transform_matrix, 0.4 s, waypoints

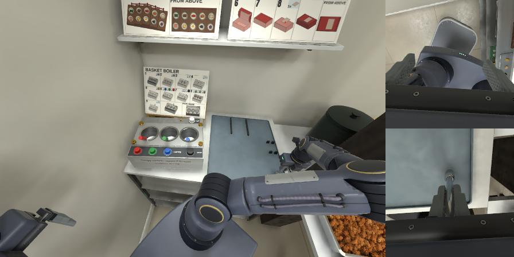R -101 -620 91, 5 -6 -100, -82 -58 0, 11. L 249 156 383, 0 0 -100, 34 -94 0, 110. Base. Head -47 48. Camera 23 -59 767, 46 -49 -74, -73 -68 0
right matrix: 0.574 -0.817 0.045 -0.101 -0.815 -0.576 -0.057 -0.620 0.073 -0.004 -0.997 0.091; gripper: 0.011
left matrix: 0.941 0.338 0.003 0.249 0.338 -0.941 -0.001 0.156 0.003 0.002 -1.000 0.383; gripper: 0.110
base: 0.000 0.000 0.000
head: -0.819 0.839

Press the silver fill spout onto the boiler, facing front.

right matrix: 0.579 -0.815 0.043 -0.077 -0.813 -0.580 -0.053 -0.614 0.068 -0.004 -0.998 0.145; gripper: 0.000
left matrix: 0.941 0.338 0.003 0.249 0.338 -0.941 -0.001 0.156 0.002 0.002 -1.000 0.383
